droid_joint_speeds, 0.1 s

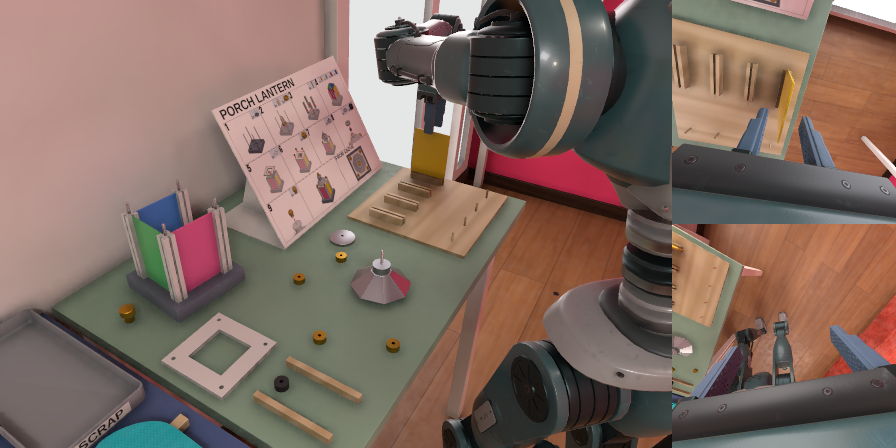R joints 92 53 -62 120 -73 115 -109, 357 -215 383, 0 0 -100, 0 -100 0, 110. L joints 78 10 -82 45 -103 85 83, 609 110 145, 0 0 -100, 75 -66 0, 39. Torso joints 458. Base. Camera -458 493 614, 82 -12 -55, -15 -99 0

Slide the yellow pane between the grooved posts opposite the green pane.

[0.00, 0.00, 0.00, 0.00, 0.00, 0.00, 0.00, 0.00, -0.08, -0.01, -0.02, -0.05, -0.03, -0.09, -0.03, 0.64, 0.000, 0.000, 0.000, 0.00]
